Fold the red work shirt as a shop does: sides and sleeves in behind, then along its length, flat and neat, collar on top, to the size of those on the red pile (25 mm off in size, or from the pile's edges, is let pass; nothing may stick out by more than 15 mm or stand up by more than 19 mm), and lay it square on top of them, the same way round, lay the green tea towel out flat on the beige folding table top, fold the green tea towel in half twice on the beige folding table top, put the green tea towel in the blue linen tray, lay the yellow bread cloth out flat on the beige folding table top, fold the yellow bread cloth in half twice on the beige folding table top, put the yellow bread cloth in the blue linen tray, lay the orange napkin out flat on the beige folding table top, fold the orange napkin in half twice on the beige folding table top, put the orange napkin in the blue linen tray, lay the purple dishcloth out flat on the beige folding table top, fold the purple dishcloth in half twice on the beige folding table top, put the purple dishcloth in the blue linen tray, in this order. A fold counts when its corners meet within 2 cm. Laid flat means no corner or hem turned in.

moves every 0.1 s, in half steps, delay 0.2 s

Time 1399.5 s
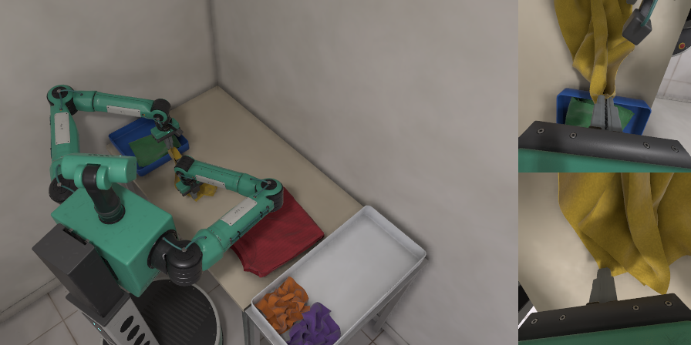C552 R427880515503600502577496564000e506813470 L400846557500600500423500436002e308779557

hold
hold
hold
hold
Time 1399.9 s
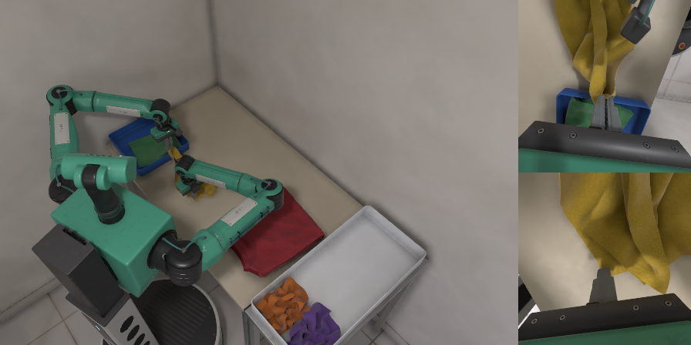C552 R427880515503600502577497564000e506813470 L400846557500600500423500436002e308779557

R502494498500500500512
R504490499500500502535
R506486499498500502500
R508482499498498502518
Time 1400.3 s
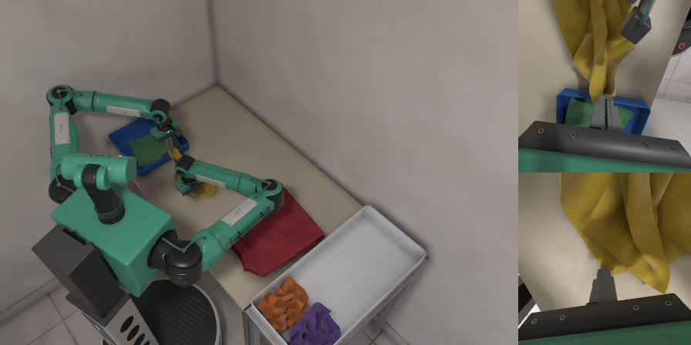C552 R427879515503600502577497564017e507812470 L400846557500600500423500436002e308779557

R508484499498498502500
R506488499498500502500
hold
R502496498
